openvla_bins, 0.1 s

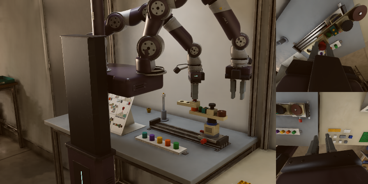R 406 16 1286, 4 97 24, 85 10 -52, 25. L 273 18 1529, 4 97 25, -3 25 -97, 26. Base. Camera 623, -3 -97 -24

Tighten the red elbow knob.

128 128 128 128 128 128 68 128 128 128 129 169 138 0 128 128 128
